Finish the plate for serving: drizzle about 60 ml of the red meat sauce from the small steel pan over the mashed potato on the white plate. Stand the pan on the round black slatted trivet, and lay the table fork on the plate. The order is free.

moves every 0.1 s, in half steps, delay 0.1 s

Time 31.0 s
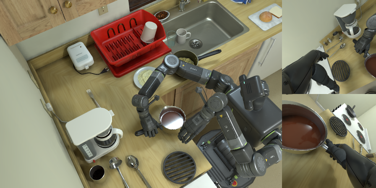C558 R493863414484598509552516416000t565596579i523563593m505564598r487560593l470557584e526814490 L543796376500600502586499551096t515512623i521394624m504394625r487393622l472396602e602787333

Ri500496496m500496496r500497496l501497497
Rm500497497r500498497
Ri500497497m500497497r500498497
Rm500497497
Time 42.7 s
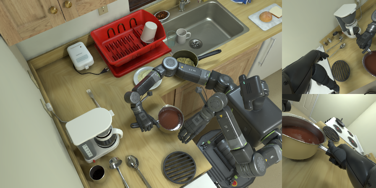C558 R492860414506599491552489415000t554600578i522537572m505539572r489537567l472540564e525819491 L543796376500600502586499551096t515512623i521394624m504394625r487393622l472396602e602787333

R503492505496504489500m500501495
R501492506496504489500i500500496l500500499
R500492504496502489500
R502494503496502489500
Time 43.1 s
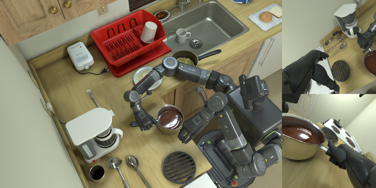C558 R491860415510599486549483415000t554600578i522537572m505539572r489537566l472539564e525821492 L543796376500600502586499551096t515512623i521394624m504394625r487393622l472396602e602787333

R502494503496502489500
R501492506496504489500i500500496
R501492506496504489500e496518498
R501486506497504486500e499522498
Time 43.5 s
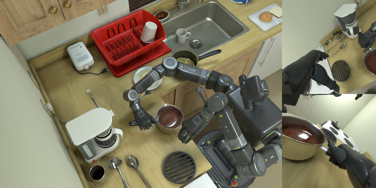C558 R491860415513597481547477415000t554600578i522536572m505538572r489537566l472539564e526823494 L543796376500600502586499551096t515512623i521394624m504394625r487393622l472396602e602787333

R503490505498502485500m500501495e496520493
R502490503498502485500e499514494
R502494503497502488500i500500495e500514496
R502490503498504489500
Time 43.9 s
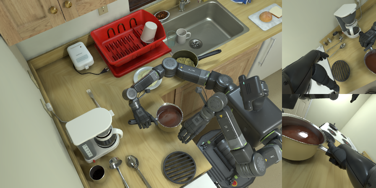C558 R491860416518596478544472415000t554600578i522536572m505538572r489537566l472539564e525827494 L543796376500600502586499551096t515512623i521394624m504394625r487393622l472396602e602787333

R502494503498502489500
R501494502498502489500l500500499
R501494502
R503492501500502493500e502514499
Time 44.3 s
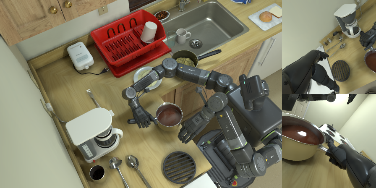C558 R491860417520595475542469415000t554600578i522535571m505538572r489536566l472539564e525828495 L543796376500600501586499551096t515512623i521394624m504394625r487393622l472396602e602787333

Re501516497
Rm500501495
hold
hold
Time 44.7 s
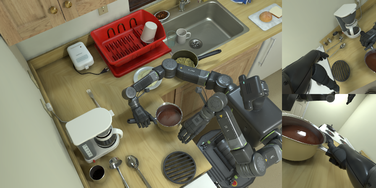C558 R491860417520594474541468415000t554600578i522535571m505538572r489536566l472539563e526830495 L543796376500600502586499551096t515512623i521394624m504394625r487393622l472396602e602787333

Rm500501494
hold
Rr500501496
hold
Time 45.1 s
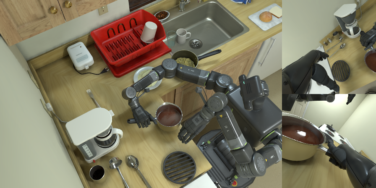C558 R491860417520594474541468415000t554600578i522535571m505537572r489536566l472539563e526830495 L543796376500600502586499551096t515512623i521394624m504394625r487393622l472396602e602787333

hold
hold
Rr500501496
hold
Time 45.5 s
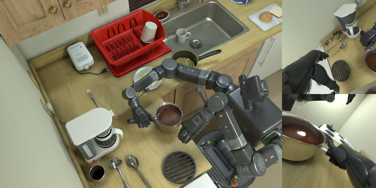C558 R491860417520594474541468415000t554600578i522535571m505537572r489536566l472539563e526830495 L543796376500600502586499551096t515512623i521394624m504394625r487393622l472396602e602787333

hold
hold
Rl500500499
R504490500
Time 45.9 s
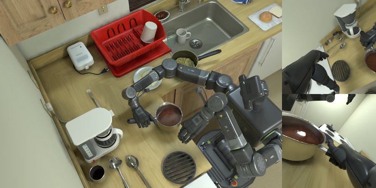C558 R491860417520594474541468415000t554600578i522535571m505537571r489536566l472539563e526830495 L543796376500600502586499551096t515512623i521394624m504394625r487393622l472396602e602787333

hold
hold
R504492500
hold
